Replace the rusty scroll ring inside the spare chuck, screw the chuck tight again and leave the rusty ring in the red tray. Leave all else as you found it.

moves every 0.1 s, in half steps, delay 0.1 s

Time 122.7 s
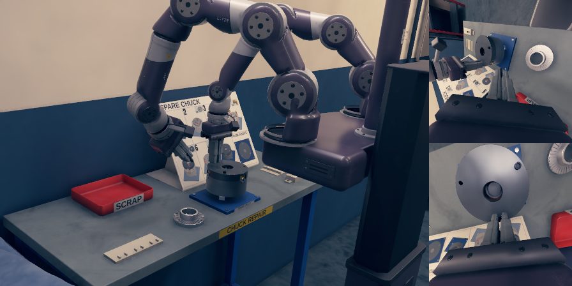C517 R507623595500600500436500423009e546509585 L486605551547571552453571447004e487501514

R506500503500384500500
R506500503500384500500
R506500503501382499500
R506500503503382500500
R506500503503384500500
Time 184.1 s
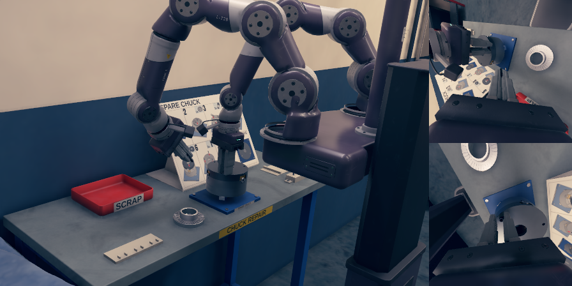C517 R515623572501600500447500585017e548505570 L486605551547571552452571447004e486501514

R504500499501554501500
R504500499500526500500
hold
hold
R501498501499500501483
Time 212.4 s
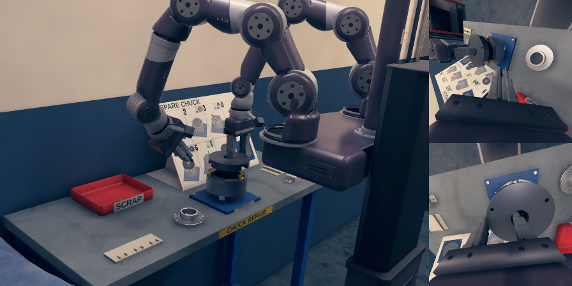C517 R525618595501600501433501426052e556500584 L486605551547571552453571447004e487502513

R536486538
R541488544
R545492548
R547492549
R548494551
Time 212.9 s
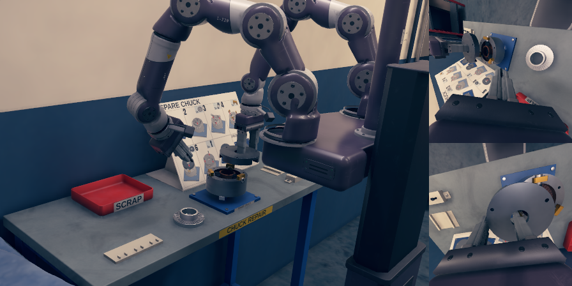C517 R534617606501600501433501426052e561497591 L486605551547571552453571447004e487502513

R551496551
R551494551
R548494551
R547496549
R544502546
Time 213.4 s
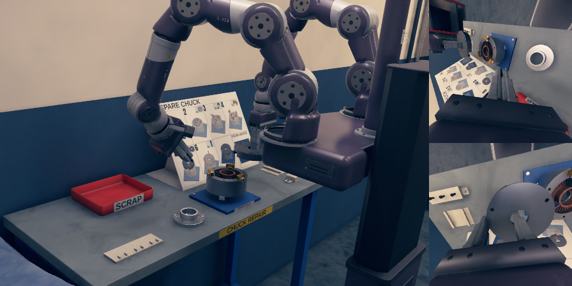C517 R547618620501600501433501426052e568497600 L486605551547571552453571447004e487502513

R533516535
R523532522
R515548510
R508556506
R506556503
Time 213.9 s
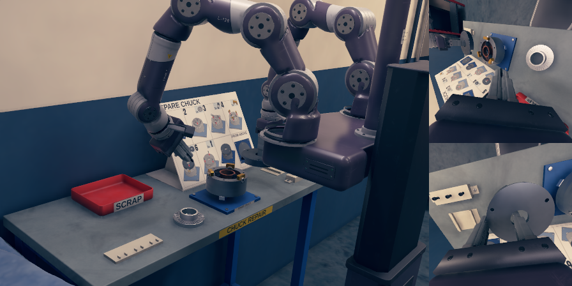C517 R554628627501600501432502426052e570503609 L487605552547571552452570447004e487501513

R504550502
R506544500
R504540499
R501534499
R500526497
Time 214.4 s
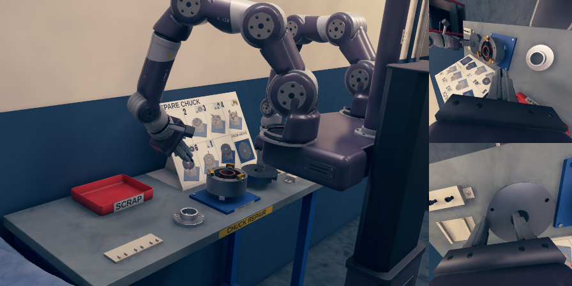C517 R554642629501600501432501426052e566516614 L487605552547571552452570447004e487501513

R499516496
R500508494
R502502496
hold
R503494497
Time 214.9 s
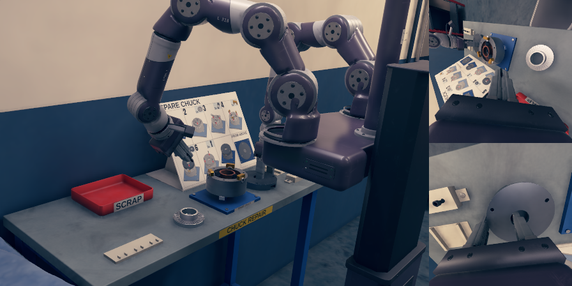C517 R554647628501600501433501426052e565522616 L486605552547571552452571447004e487501513

hold
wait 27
R500494497
R502496496
R502496496
R502496496
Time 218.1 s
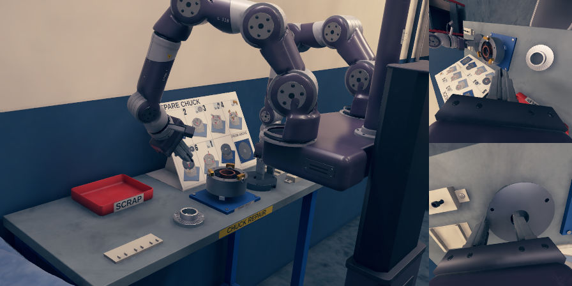C517 R554648628501600501433501426052e565523616 L486605552547571552452571447004e487501513

R500496497
R501498499
hold
hold
R503498500500500500514
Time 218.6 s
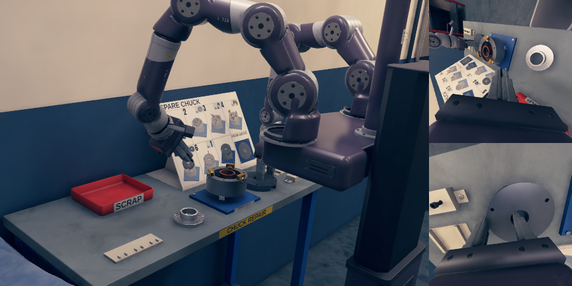C517 R554648628501600500433500426052e565523616 L487605551547571552452571447004e487502513

hold
hold
hold
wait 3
R501494499 L508496503
R501488499 L515496510
